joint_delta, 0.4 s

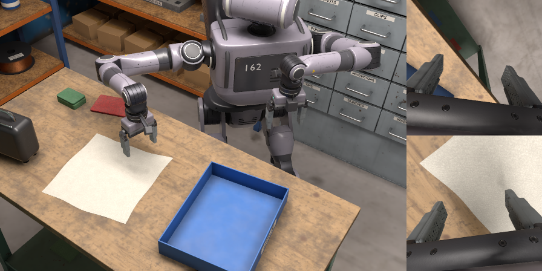R joints 53 87 -37 108 -87 106 -9, 348 -470 60, 0 0 -100, 50 -87 0, 94. L joints 114 7 -89 83 113 -96 77, 404 -5 144, 0 0 -100, 0 100 0, 94. Torso joints 263. Camera 1512 -472 1146, -73 13 -67, 17 99 1

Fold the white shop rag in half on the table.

R484476487461466478474486
